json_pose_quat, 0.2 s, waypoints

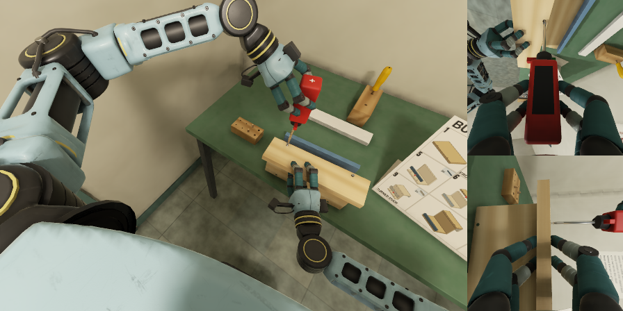R 453 -2 169, 92 39 -7, 8 -1 100, 11, tips 18 -14 130, 19 13 130, -19 14 130, -19 -12 131. L 511 52 352, 12 -73 -68, 99 15 1, 34, tips 18 23 129, 19 -28 131, -19 -28 130, -19 23 130. Base. Head 27 56. Camera 113 32 670, 50 25 -83, 45 -89 0
{"right": {"position": [0.453, -0.002, 0.169], "rotation": [0.363, 0.415, 0.603, 0.576], "gripper": 0.011, "thumb": [0.018, -0.014, 0.130], "index": [0.019, 0.013, 0.130], "middle": [-0.019, 0.014, 0.130], "ring": [-0.019, -0.012, 0.131]}, "left": {"position": [0.511, 0.052, 0.352], "rotation": [0.309, 0.597, 0.694, -0.257], "gripper": 0.034, "thumb": [0.018, 0.023, 0.129], "index": [0.019, -0.028, 0.131], "middle": [-0.019, -0.028, 0.130], "ring": [-0.019, 0.023, 0.130]}, "base": [0.000, 0.000, 0.000], "head": [0.465, 0.984]}

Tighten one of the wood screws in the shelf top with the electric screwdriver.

{"right": {"position": [0.454, -0.002, 0.168], "rotation": [0.357, 0.418, 0.606, 0.575], "gripper": 0.000, "thumb": [0.018, 0.016, 0.112], "index": [0.019, -0.034, 0.085], "middle": [-0.019, -0.032, 0.089], "ring": [-0.019, 0.034, 0.087]}, "left": {"position": [0.511, 0.051, 0.344], "rotation": [0.302, 0.602, 0.693, -0.258], "gripper": 0.020, "thumb": [0.018, -0.012, 0.110], "index": [0.019, 0.026, 0.094], "middle": [-0.020, 0.025, 0.094], "ring": [-0.019, -0.027, 0.093]}, "head": [0.452, 0.983]}
